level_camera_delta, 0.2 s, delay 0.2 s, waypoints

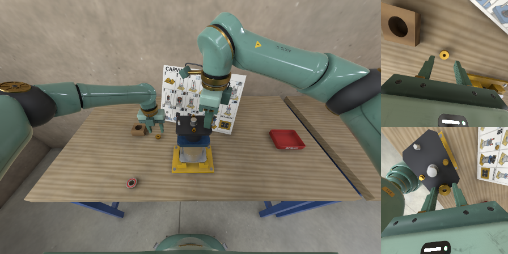R 59 285 288, 0 100 0, 29 0 96, 37. L -170 482 411, 0 100 -1, 100 0 1, 48. Base. Head 0 48. Camera 546, 0 74 67, 100 0 0

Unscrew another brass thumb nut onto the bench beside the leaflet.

R500501500500545500463 L500501500501500500500 B500500500
